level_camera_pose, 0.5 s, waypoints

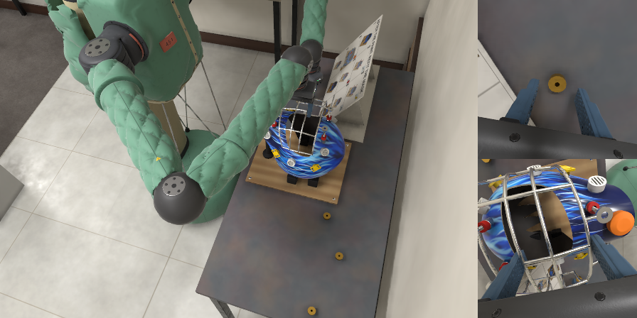R 80 1011 802, 0 100 0, -95 0 32, 83. L 163 1283 1120, 0 100 0, -57 0 82, 48. Base. Camera 2044, -8 85 53, 100 10 0
R520753451500600500405500532083 L541821530500600500443500582048 B500500500

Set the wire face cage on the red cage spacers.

R520752450500600500405500532073
